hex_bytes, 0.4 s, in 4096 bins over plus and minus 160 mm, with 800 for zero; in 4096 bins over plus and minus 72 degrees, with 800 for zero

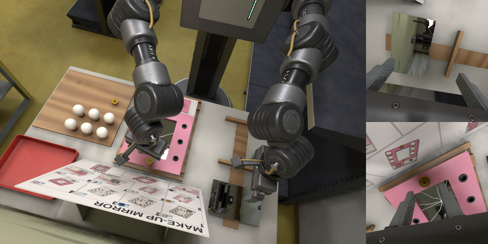R -44 669 239, 1 100 1, -88 0 47, 44. L 261 620 157, -1 100 0, 27 0 96, 110. Base. Camera 767, 9 88 47, 100 -10 0

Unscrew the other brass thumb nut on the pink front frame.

8197CE9408018028C49A4800800800800800800000800800800
